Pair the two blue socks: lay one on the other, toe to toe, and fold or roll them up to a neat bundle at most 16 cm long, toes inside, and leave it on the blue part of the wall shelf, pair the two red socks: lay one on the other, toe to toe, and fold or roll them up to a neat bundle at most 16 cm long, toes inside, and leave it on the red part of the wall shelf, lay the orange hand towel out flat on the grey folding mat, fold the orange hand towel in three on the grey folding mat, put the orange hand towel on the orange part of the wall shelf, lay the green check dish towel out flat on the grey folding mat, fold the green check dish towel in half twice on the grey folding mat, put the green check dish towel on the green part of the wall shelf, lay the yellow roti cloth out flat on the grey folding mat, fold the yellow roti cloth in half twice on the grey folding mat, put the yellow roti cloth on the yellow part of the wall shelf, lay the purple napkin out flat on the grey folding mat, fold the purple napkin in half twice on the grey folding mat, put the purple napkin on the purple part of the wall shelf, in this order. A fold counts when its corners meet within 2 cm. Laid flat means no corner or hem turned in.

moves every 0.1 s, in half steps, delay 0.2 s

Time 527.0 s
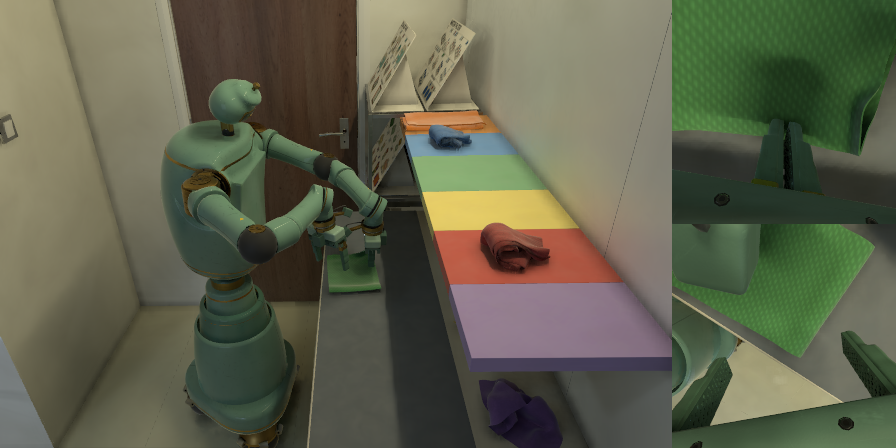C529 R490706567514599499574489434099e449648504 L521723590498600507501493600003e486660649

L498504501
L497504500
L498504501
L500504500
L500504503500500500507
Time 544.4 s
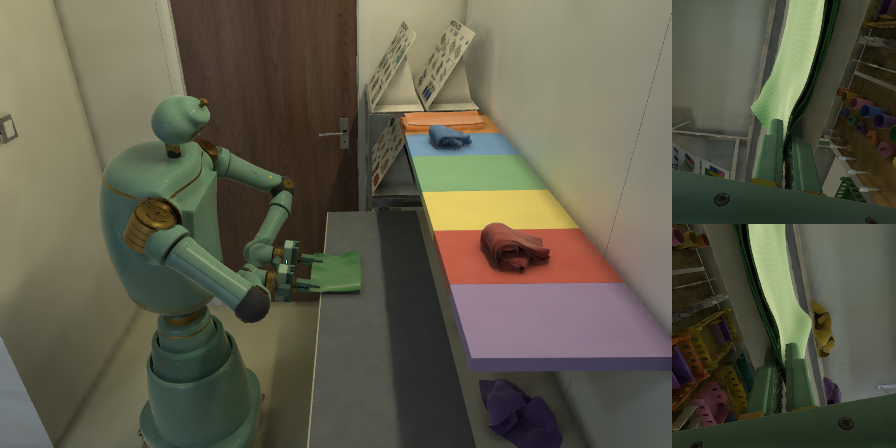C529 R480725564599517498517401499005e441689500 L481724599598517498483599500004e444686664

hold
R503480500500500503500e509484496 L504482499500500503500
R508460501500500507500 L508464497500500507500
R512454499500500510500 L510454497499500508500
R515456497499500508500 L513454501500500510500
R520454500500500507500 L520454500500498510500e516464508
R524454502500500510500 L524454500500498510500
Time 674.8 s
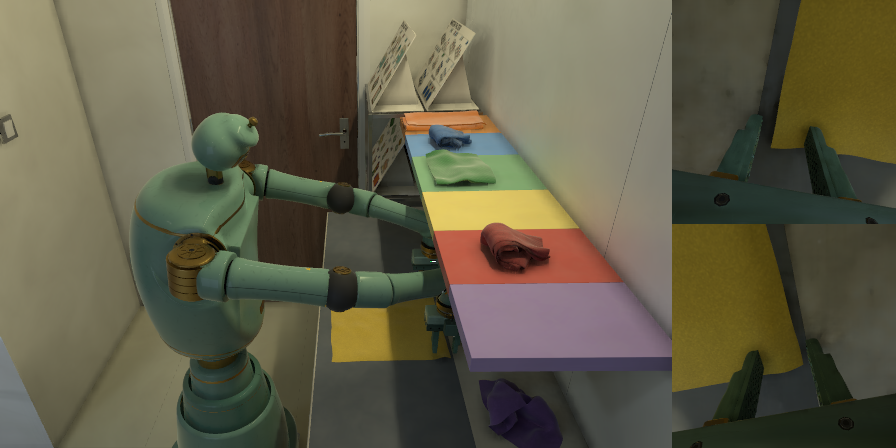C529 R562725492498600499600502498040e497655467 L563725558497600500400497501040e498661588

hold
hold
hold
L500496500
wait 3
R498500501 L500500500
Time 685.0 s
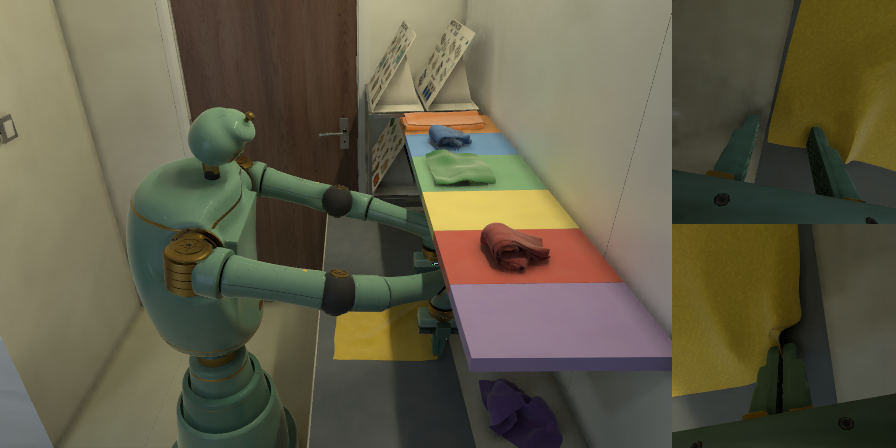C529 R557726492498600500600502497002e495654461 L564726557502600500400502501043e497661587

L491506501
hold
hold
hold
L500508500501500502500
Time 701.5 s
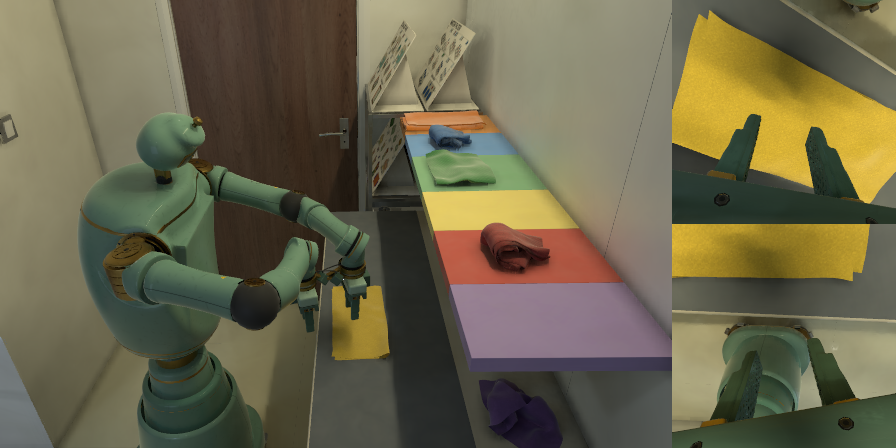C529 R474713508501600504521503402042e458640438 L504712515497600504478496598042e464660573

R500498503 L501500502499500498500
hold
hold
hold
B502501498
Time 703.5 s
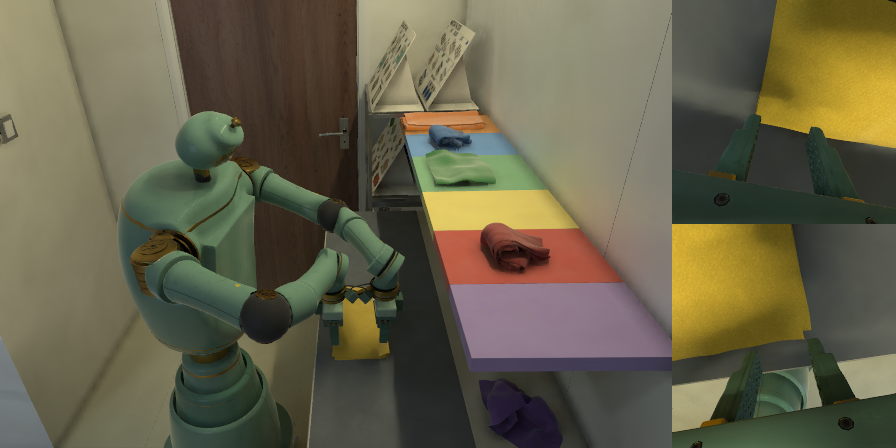C529 R493713495501600504500504400042e464640428 L524713494498600504498496600042e494660559

B505501495
hold
hold
hold
hold
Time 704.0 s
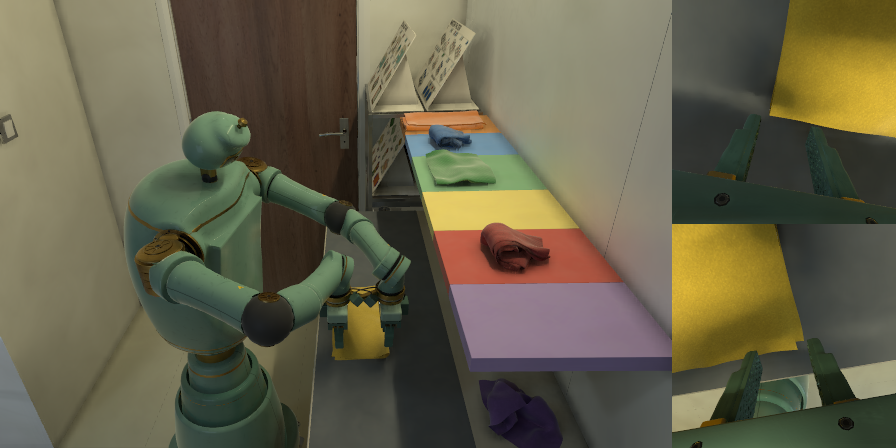C529 R494713493501600504498504400042e465640427 L525713492498600504500496600042e497660557

hold
hold
R499508498 L498510501
R498518497 L497522500
R498522497 L497526495
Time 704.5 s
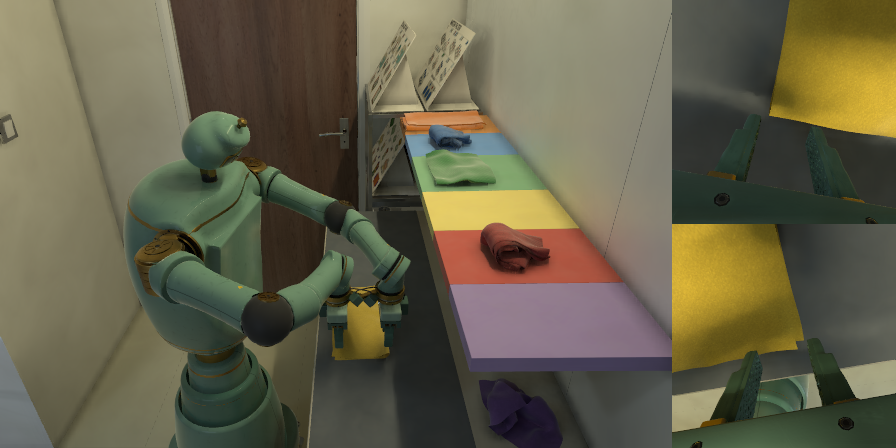C529 R494715493501600504498504400042e465641427 L525714492498600504500496600042e497660557

R498522497502502499505 L494524495500502500505
R497524500 L495524496
R496524501499500498497 L499522498
R497526500 L501524502500500500497
R498526501 L501524502
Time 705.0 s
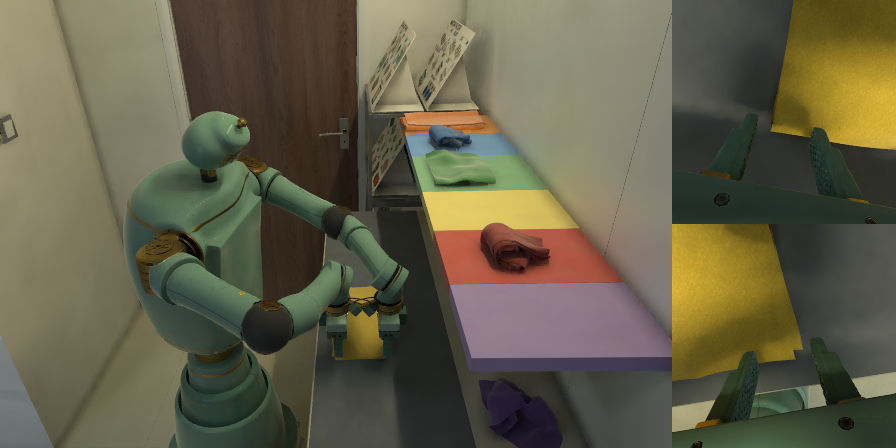C529 R494721492502600504498504400044e464645427 L525721491498600504501496600047e495664555

R498516501 L500514500
L500504500
hold
hold
hold
hold
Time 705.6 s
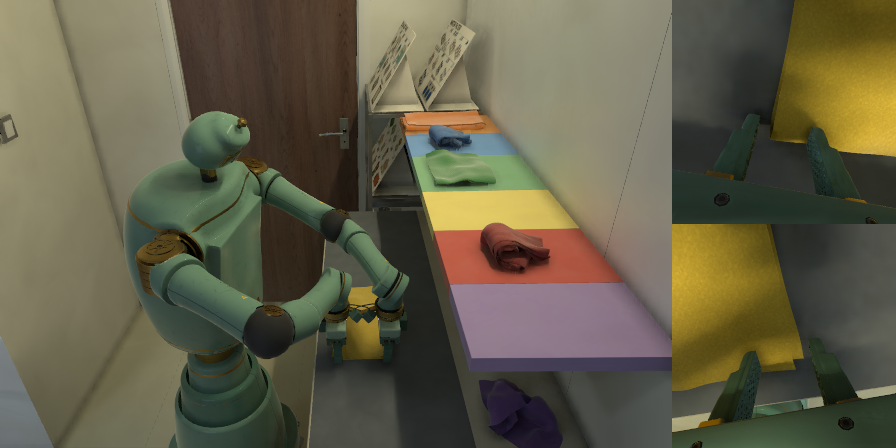C529 R494725492502600504498504400044e465648427 L525724491498600504501496600044e495666555

R500500500 L498500501
R500502500 L498502501
R498504501 L498506501
R498506501 L498506501
R498506501 L500506500
R500506500 L500506500
R500506500 L497504500
R500506500 L498504501
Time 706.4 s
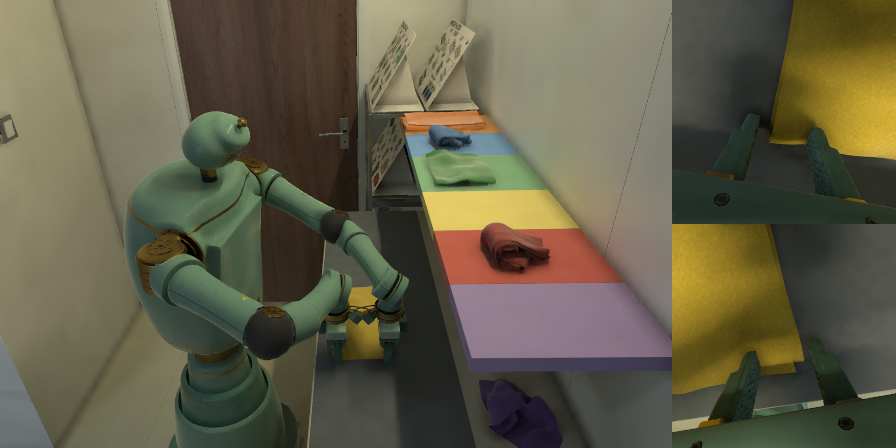C529 R494726492502600504498504400044e465649428 L525726491498600504501496600044e494667555

R500506500500500500494 L500508503500500500494
R500506503
R499506506501500502495 L500506507503500500495
R500506507 L500506510
R500506507500500500494 L501506512500500500494
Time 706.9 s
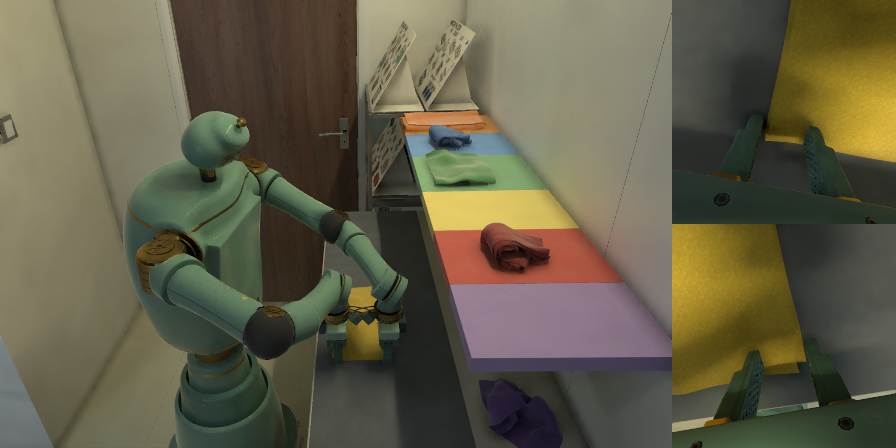C529 R494726493502600503498503400033e465649428 L525726491499600504501496600033e494667555

R500504510 L499506513
R499504508500500500494 L500506510501500502494
R499506506 L500506507
R499506506500500500494 L500506507502498499494
R497506507 L501506509
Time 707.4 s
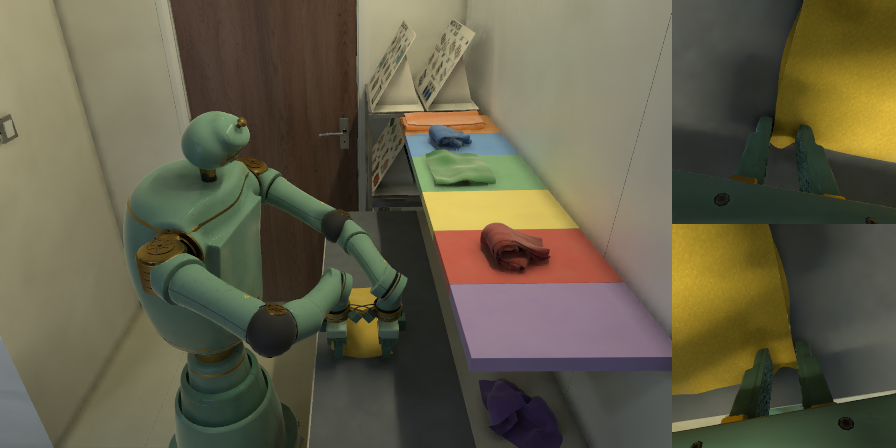C529 R494726494501600504497504400022e466649429 L525726493498600504501496600022e495668558

R497506507500498500494 L501506509500500500494
R497504507 L501506509
R497506507500500500496 L503506508500500500496
R497506507 L501506509
R497506507498500501497 L501506509500500500497
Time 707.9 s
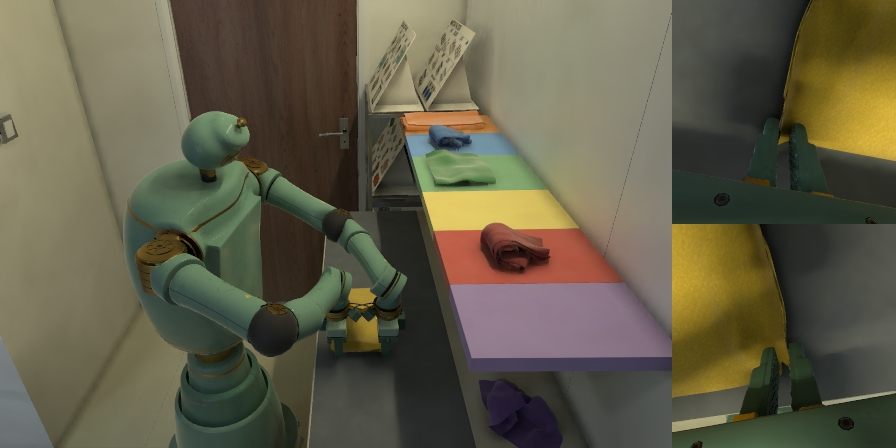C529 R494726496502600504498504400005e467649430 L525726495498600504500496600006e496668560

R499506506 L501506509
R499506506
L501506504
hold
R498504501501500502504
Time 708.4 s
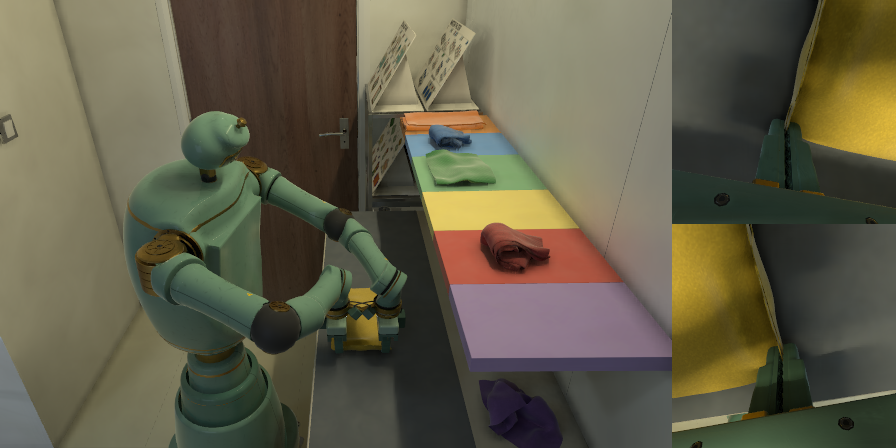C529 R494726497502600503498503400002e467649431 L525726496498600503500497600002e497668561

hold
hold
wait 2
R497492502497500500500 L503492505500500500500
R495478503496498501500 L503476508498500501500
R495466503491498501500 L502464506493500500500
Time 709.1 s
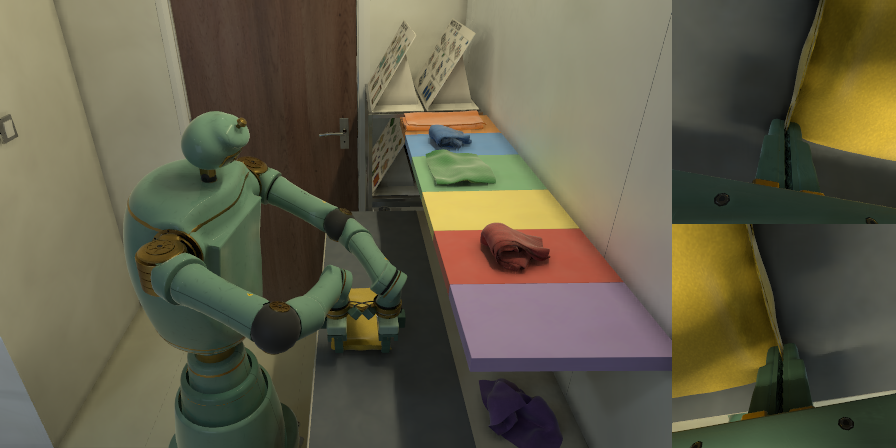C529 R494725497502600503498503400002e468648431 L525726496498600504500496600002e497668562

R495460506488500501500 L502462506490500500500
R497460510486500501500 L501462512488500501500
R498460514483500500500 L499462516486500501500
R500462517483500500500 L498462518483500500500
R501466519484500502500 L500466520483500500500
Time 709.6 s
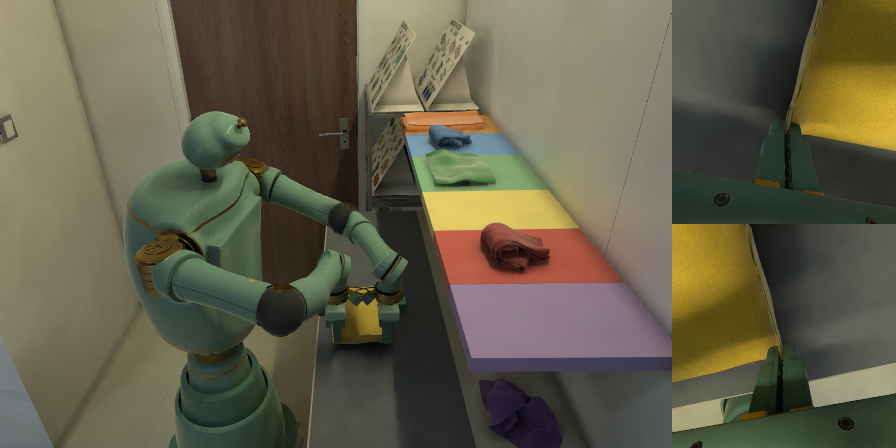C529 R493715499502600491498491400002e472638438 L525716499498600493500507600002e501666571

R498470518484500502500 L501470519484500502500
R497476517487500499500 L503476518488500501500
R498486511493500500500 L503486510493500500500
L500494503
hold
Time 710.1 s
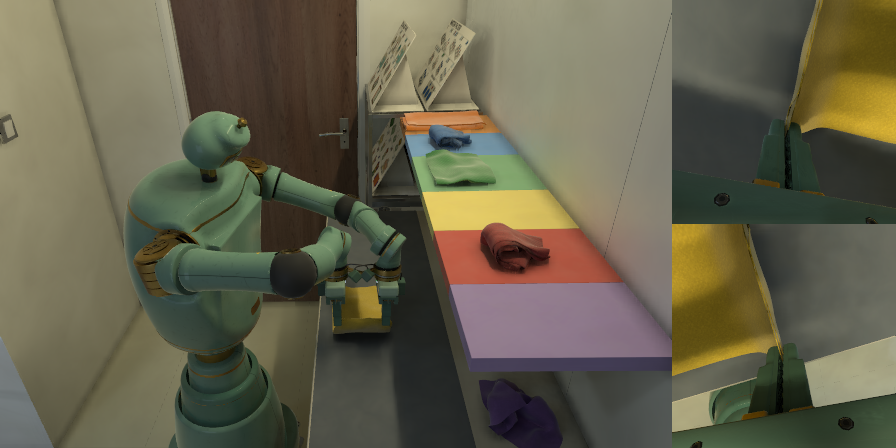C529 R494708504501598479498479402002e475629449 L525709503497598481500519598002e504667582

hold
hold
hold
B499506500
B496516499
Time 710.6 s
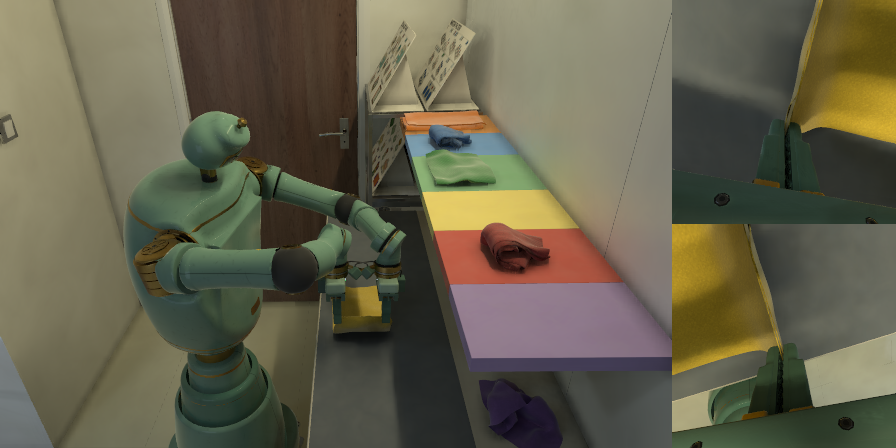C529 R494708504501598479498479402002e476629450 L525708503497598481500519598002e504667582

B493526499
B491534499
B490541499
B489545499
B488547498
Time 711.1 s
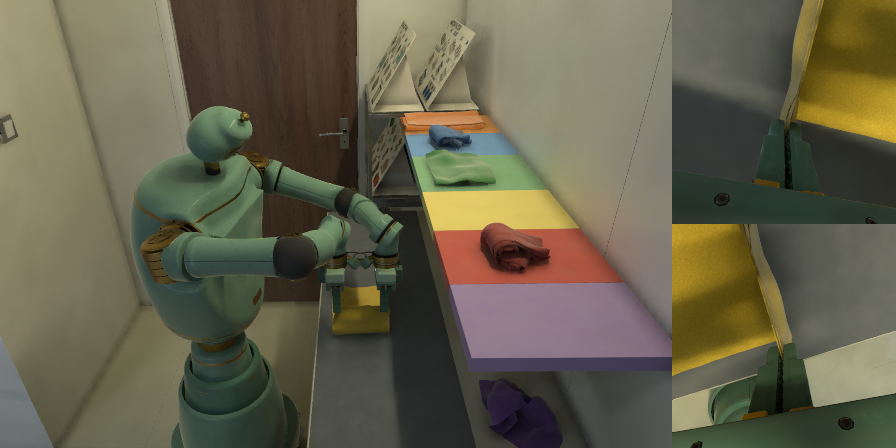C529 R493708519501598479498479402002e475629465 L525708519497598481500519598002e504667598

B488545498
B490541499
B492534499
B493526499
B496515500
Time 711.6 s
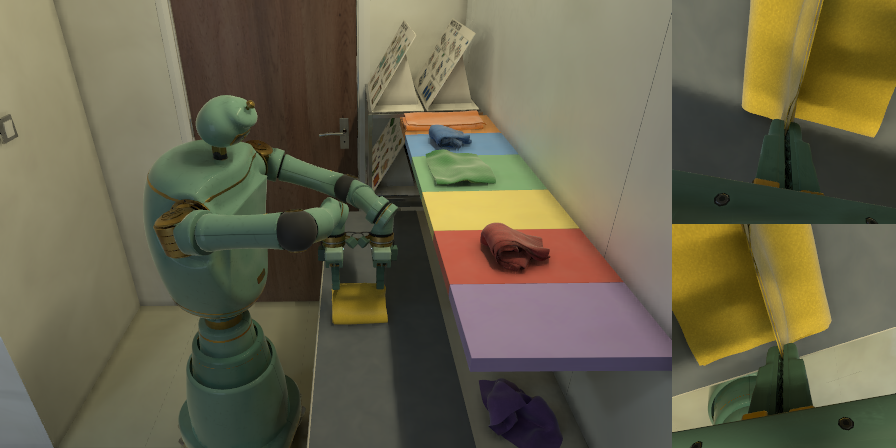C529 R493708543501598479497479402002e474629489 L524708542497598481501519598002e504667621

hold
hold
hold
hold
hold
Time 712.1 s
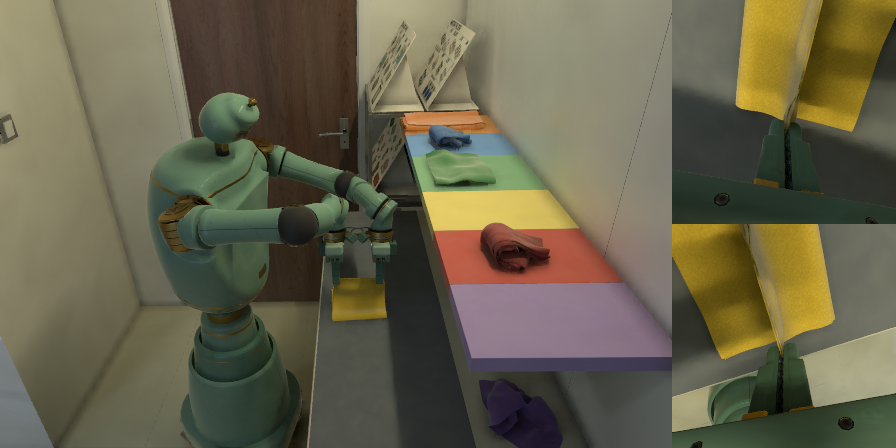C529 R493708547501598479497479402002e474629493 L524708546497598481501519598002e503667625

hold
R499502506493500500500 L499502506493498500500
R498506511484498499500 L499504516484498499500
R498508518480496500500 L499506523480498500500
R498512518480498500500 L498510521478496501500
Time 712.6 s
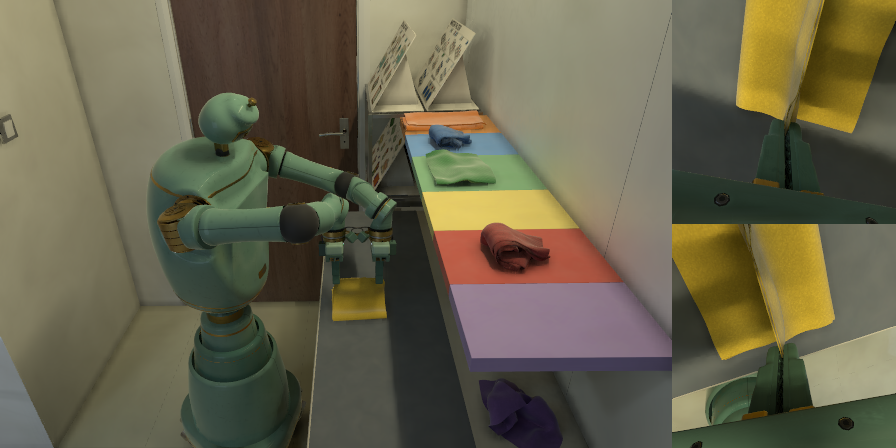C529 R493709548501596472498472404002e475628497 L524709548498596474500526596002e503669629

R497514517478498501500 L500514517477496499500
R499514516477496499500 L499516516476496498500
R501514514477496499500 L500516517474496499500
R499514513476498500500 L499516516474498499500
R500516510476498500500 L499520513476498500500
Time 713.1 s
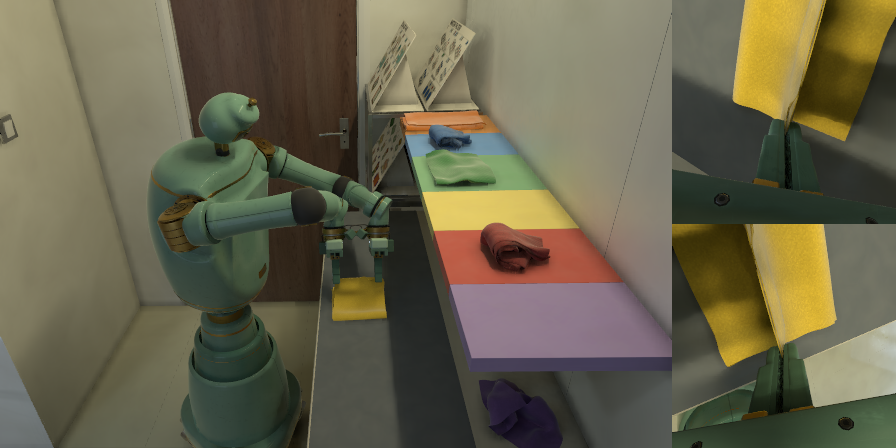C529 R493713552502589454501454411002e478628516 L524713552499589454497546589002e498680644

R499518508477498499500e502528555 L501520512477498499500
R497518507479498498500e502538540 L500518510480498500500
R496518505483498497500e501536532 L497516507483498500500
R495510503490498500500 L497508502489498498500
hold
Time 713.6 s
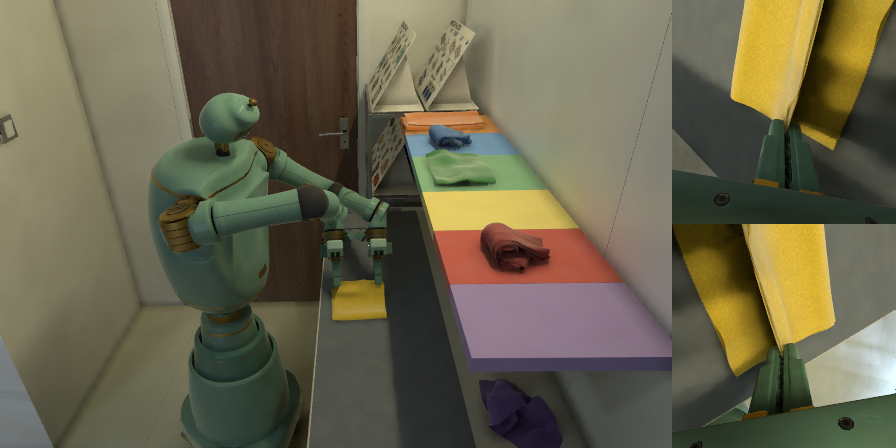C529 R493718554503577437501437423002e479635530 L524718555500578437496563578002e491690653

hold
R500500500
hold
hold
R498504501499500498500e502512499 L500504503498500501500
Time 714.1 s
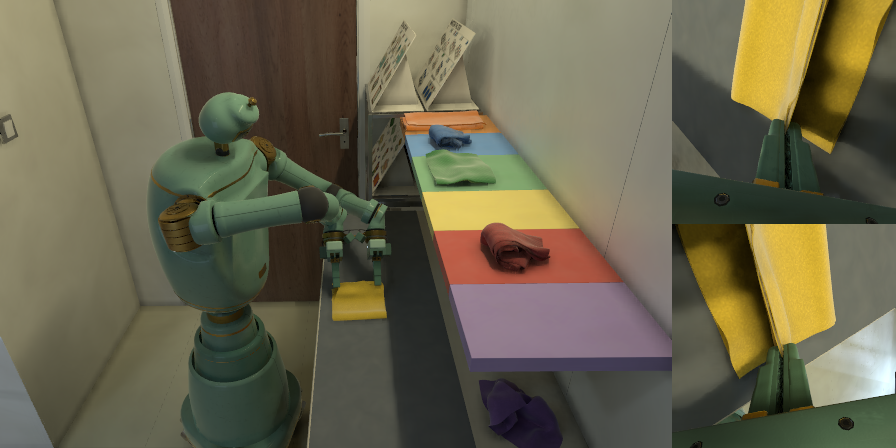C529 R492718555504576435502435424002e479636531 L524718555501577436496564577002e490691654

R498508504497500500500 L498508504
R497512507e501522504 L497510507497500500500
R497512507497500500500 L497510507496500498500
R499510506496500498500e499524506 L497510507496500501500
R499508506497500500500 L497510507
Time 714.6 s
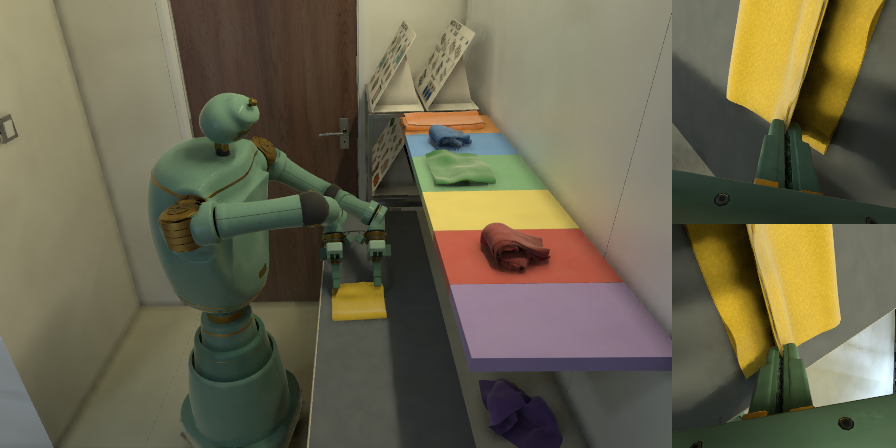C529 R492721556504575434502434425002e479641532 L524720556501576434496565575002e488692655

R500506503
L498502501499500498500
hold
hold
R499496498499502498514e502506496 L499496498500502500515
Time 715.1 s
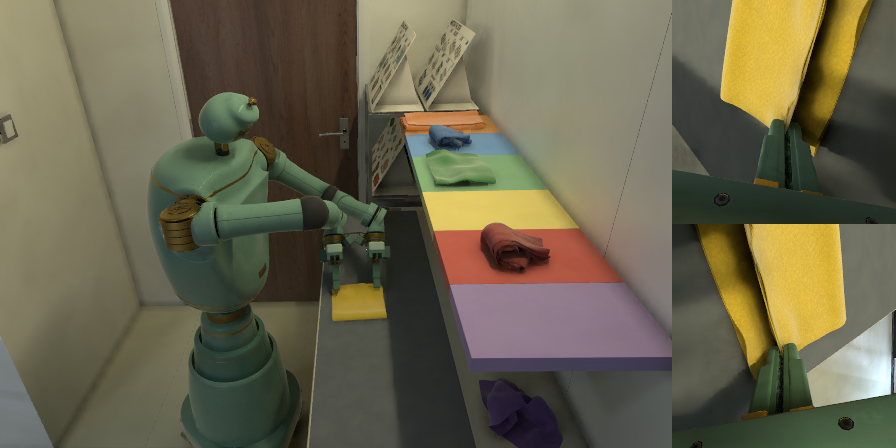C529 R492722557504574433502433426002e479643533 L523722557501575433496567574002e487693656

R498494497499504498500 L498494497500504503500
R497494495500504500500e501506492 L498494494500506503500
R498494494499504498509 L499494496500506500508
R498496494500504497500 L498494497500504500500
R498496494502504499507 L499494496501504502507
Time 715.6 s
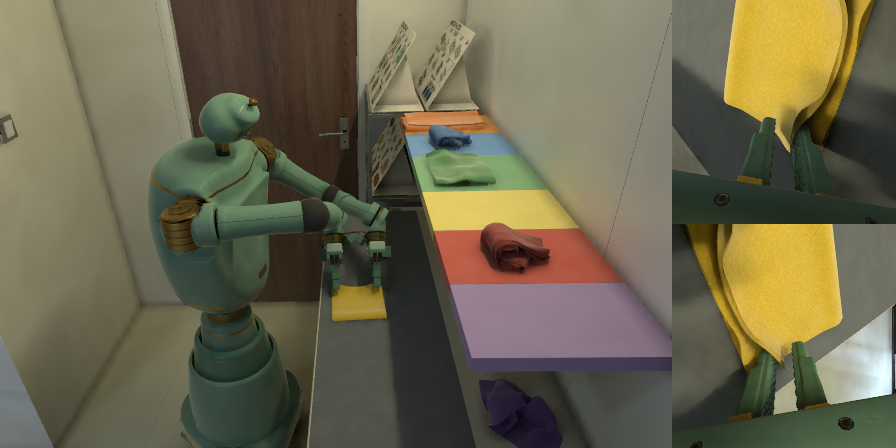C529 R492721556502574433499433426025e479644531 L523721557498574433498567574025e488692655

R498494494 L501494494
R499492496500500500508 L499494496500500500508
R498492497 L499492496502500499500
R498492497502500499508 L500492497503500500508
R499494496 L499494496
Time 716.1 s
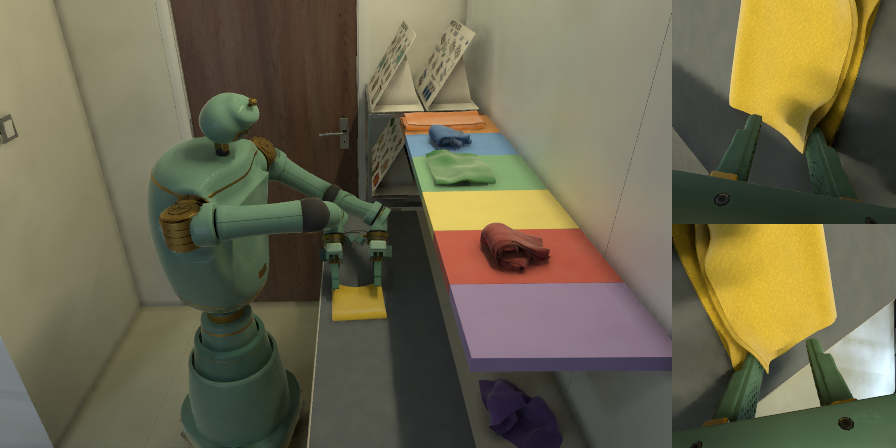C529 R492720554502574433497433426040e479643529 L523719555496575434499566575040e489691654

R500496497503500500500 L499494496
R500496507506500501500e502506489 L500492507504500499500
R502494516510500500500 L501492519510500500500
R502494520510500500500 L501494522512500499500
R501494522510500500500 L500492520512502499500
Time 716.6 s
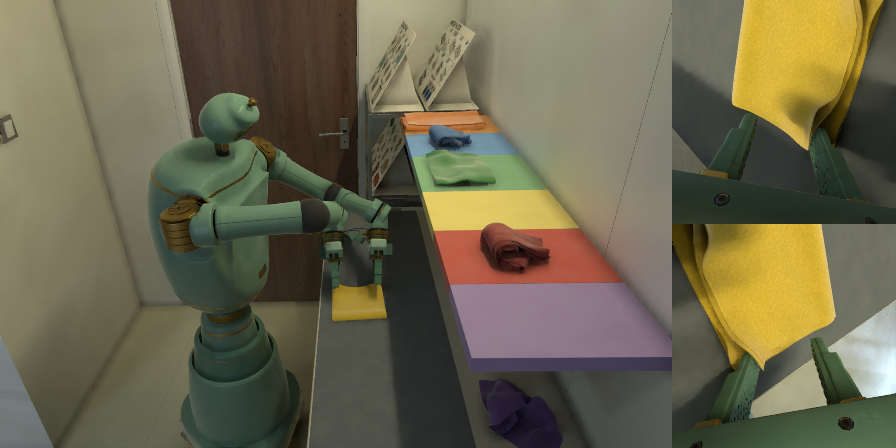C529 R492718556502578438497438422048e480643526 L524717557496579438499562579048e491689654

R498490521514500499500 L498490521514502499500
R498484518517500500500 L500488520517500500500
R500484520519500499500 L498488518518500502500
R500484520519500499500 L498486518520500500500
R497480510523500501500 L498476511523500498500
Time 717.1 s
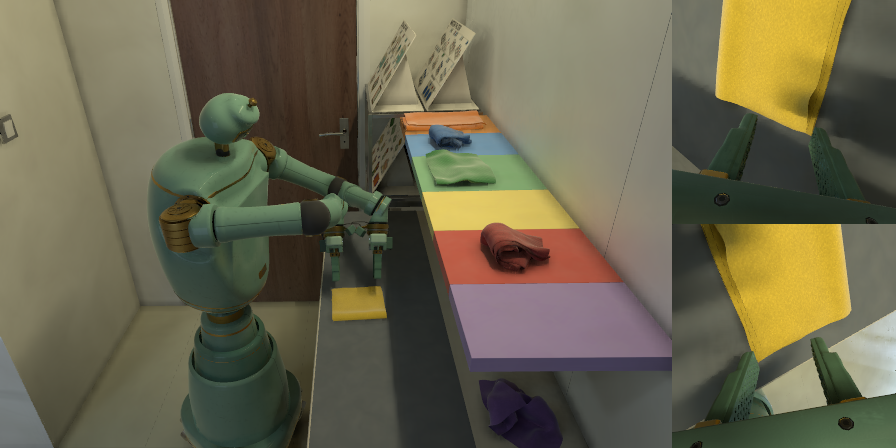C529 R492715562502587450497450413048e480642523 L524715563496587451499549587048e495683655

R499472498527498500497 L497468502527502500497
R500470493529500499507e494504430 L497466495530502501507
R499470496526500499500 L499468496529500499500
R499482498516500498500 L499480498517500500500
L498494501
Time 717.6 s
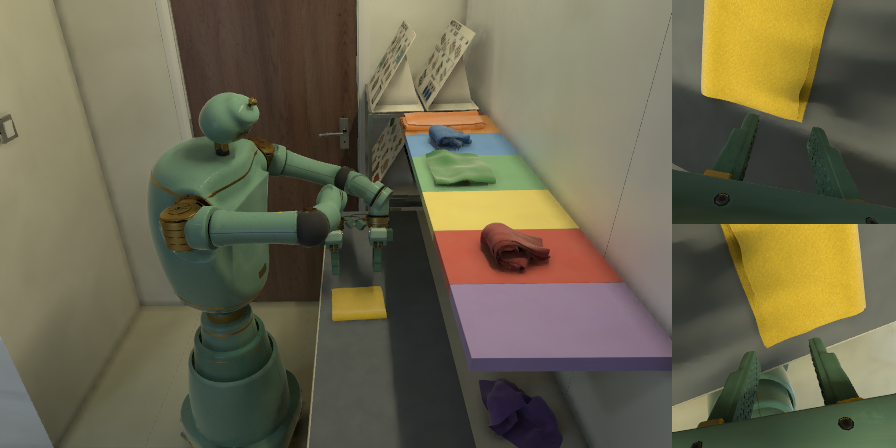C529 R492708562503596471497472404045e479641507 L523708563496596472500528596045e503670646

hold
hold
hold
hold
hold
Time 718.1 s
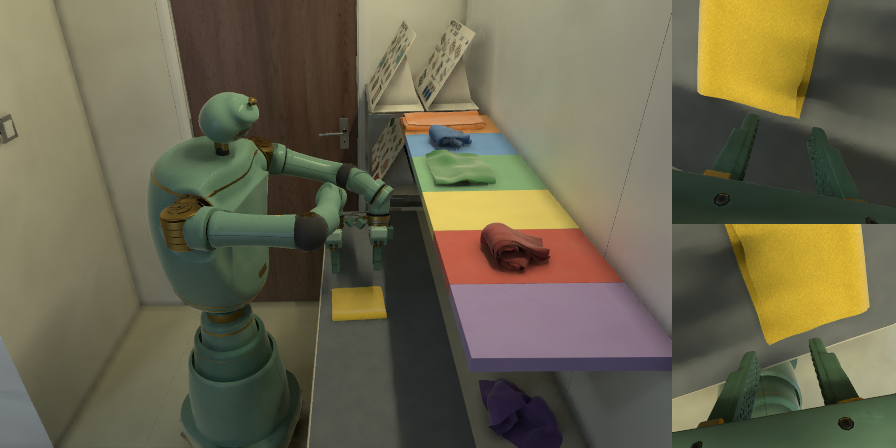C529 R492708562503596474497474404045e479642506 L523707563496597475500526597045e503668645

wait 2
B498498501
B493493506
B487485512
R494496499500500500500 B481477518
B476471523
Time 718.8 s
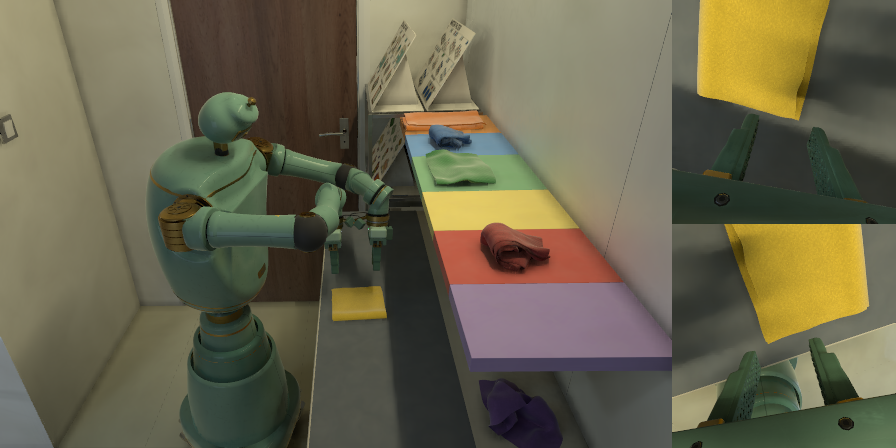C529 R490708562503596473499474404045e476642505 L521707563496597474498526597045e498668645

B472466527
B469462530
B468461530
R499500498 B468462530
B470464529
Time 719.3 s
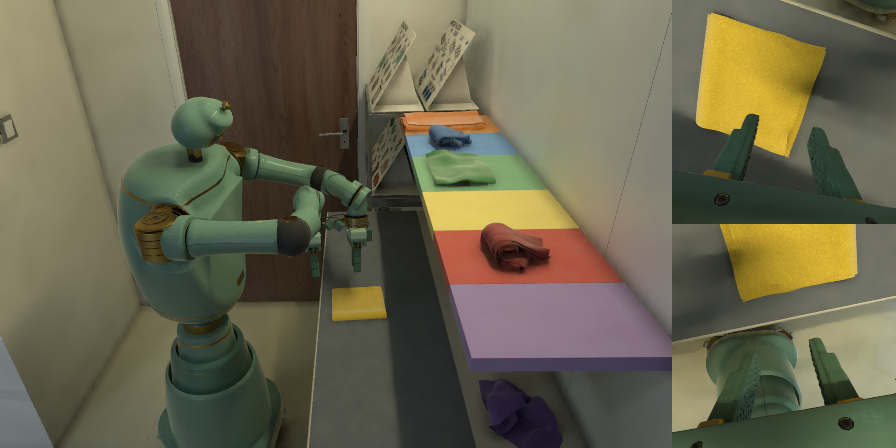C529 R473707556506596474508474404045e465641498 L504707561499597474489526596045e472668639

B473467525
B478473521
B484481516
B490488509
hold
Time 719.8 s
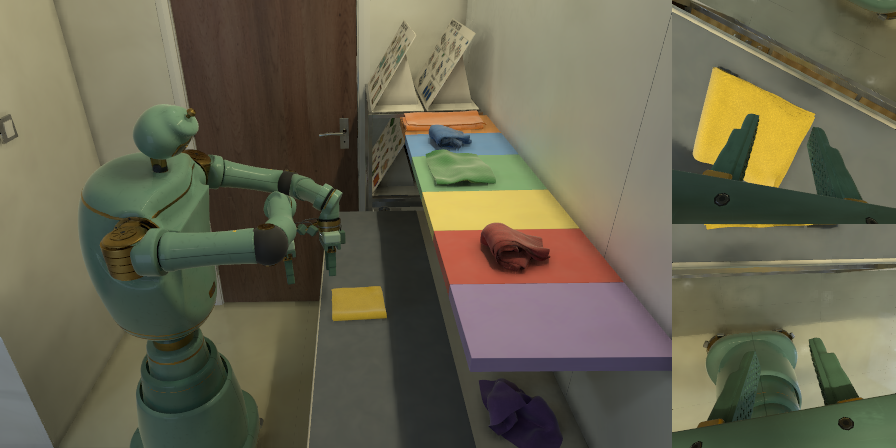C529 R457707549509596475518474405045e455641491 L487707557501597474479525594045e450668633

hold
hold
hold
R497498500
hold
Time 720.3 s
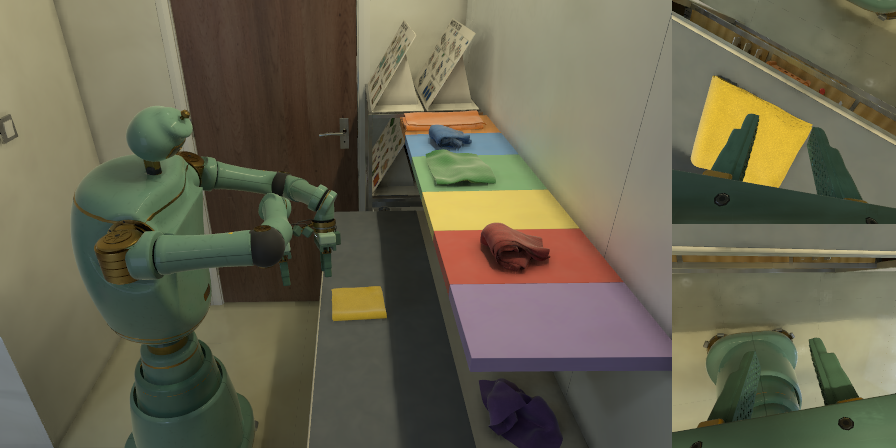C529 R456707548509596475518474405045e455641491 L486707556501597474479526594045e449668632

hold
R502496489498492497500 L493498510498490497500
R504492478495482494508 L485496520495482494508
R504492478494478495500 L483496524495478494500
R504494478494476495505 L483496524495476494505
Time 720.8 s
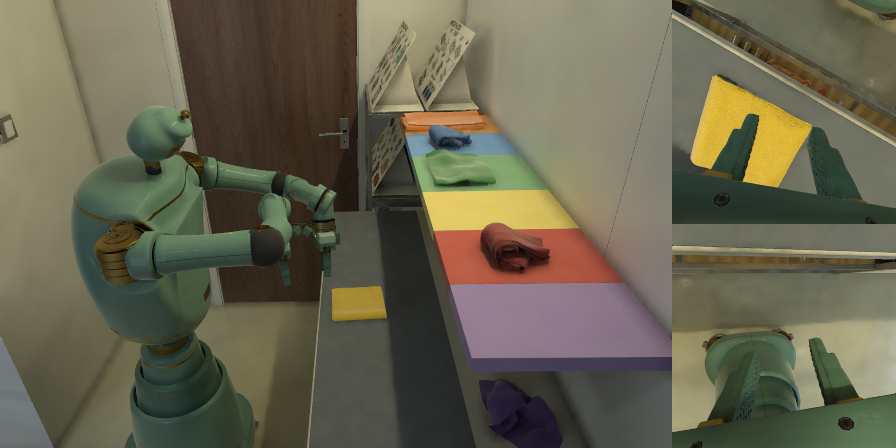C529 R457707546511596474522472407046e455641489 L485707558504596473475527593050e447669636

R507496475493476493500 L484496522494476492500
R510496473493474493505 L486496522494474492506
R511496475493472493500 L488496521494472492500
R514496475491472491506e499510478 L488496518494472492505
R515496477491472491500 L490498517494470492500
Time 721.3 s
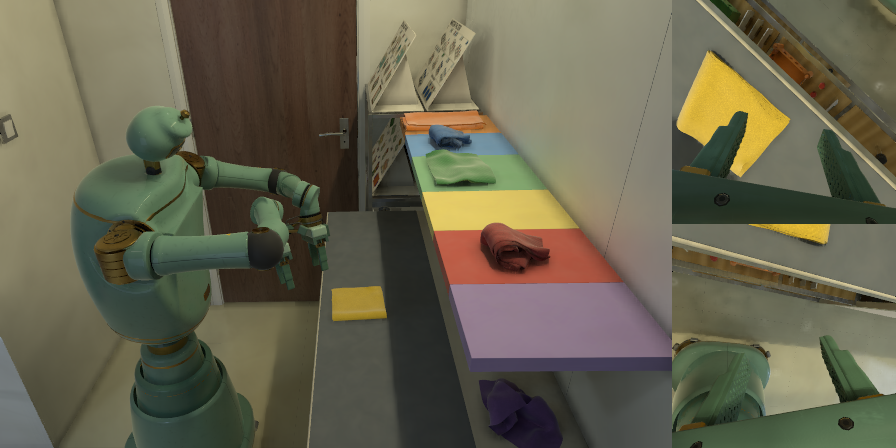C529 R459706540524593473542465416063e455640484 L481706565519594471456535583064e441670646

R513498481491470491506 L491500514493470490506
R514498482491470491500 L493498510493470490500
R517496483491468491506 L494498509493468490506
R518496484490468490500 L497498507493468490500
R518496487490468490507e495522476 L502500503493468490507
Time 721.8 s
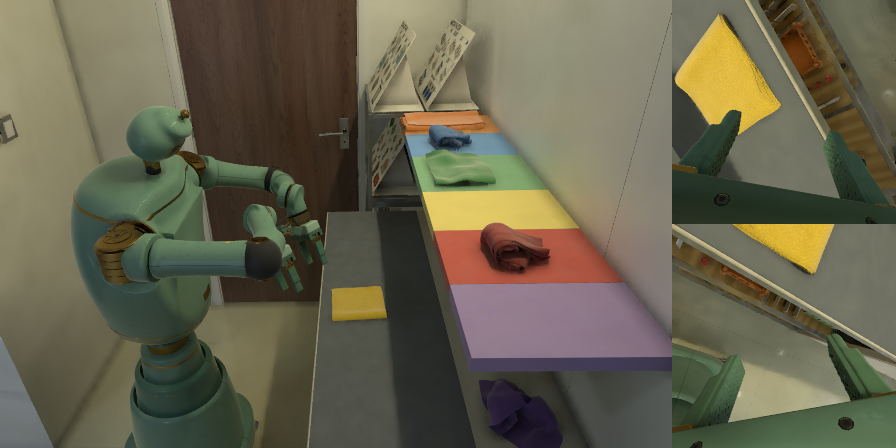C529 R463705534539589474560455435081e454643477 L479705569535589473437544564081e437672651

R522500489491468491500 L503504498493468490500
R526506491493470490506 L504508492495468489506
R529514492493468490500 L507514485495468489500
R531520492491468491506 L509520481493468490506
R534524493491470491500 L509524481493468490500
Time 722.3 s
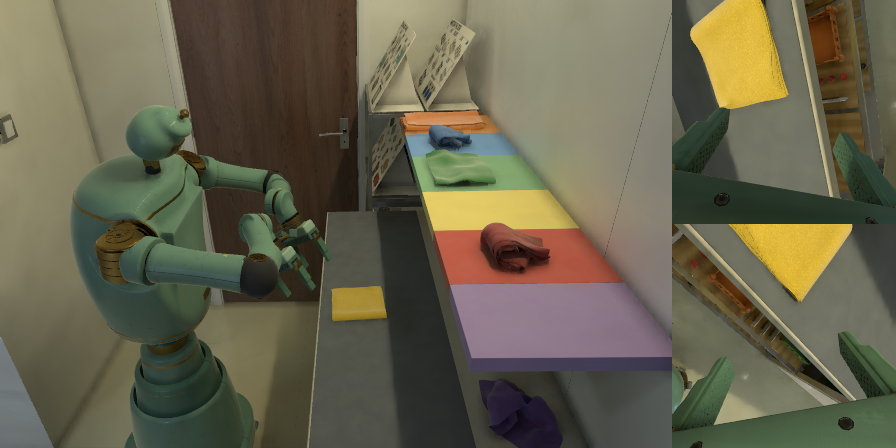C529 R471706531555582483573443463094e452652469 L480707568553583482425556536094e437676648

R535526497493470490505 L510524483493470490505
R533530501493472490500 L510528483494472492500
R532532504494474492500 L511532485496474491500
R535540507495480494500 L518538487497480492500
R536546506497486495504 L522544489497486495504
